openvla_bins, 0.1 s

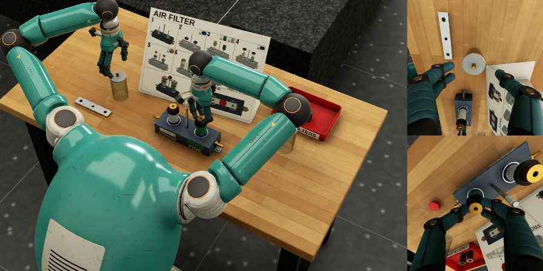R -7 -56 1831, 0 64 77, -48 -67 56, 20, tips 0 -19 145, 12 17 147, -12 18 146. L -293 -236 1952, 1 64 77, 50 -67 55, 74, tips 0 46 146, 12 -45 146, -12 -45 146. Base. Camera 2337, 0 -64 -77

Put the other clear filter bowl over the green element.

128 128 128 128 128 128 32 128 125 128 128 130 128 128 127 128 128 128 128 128 128 128 151 128 128 128 128 128 128 128 128 128 128 128 128
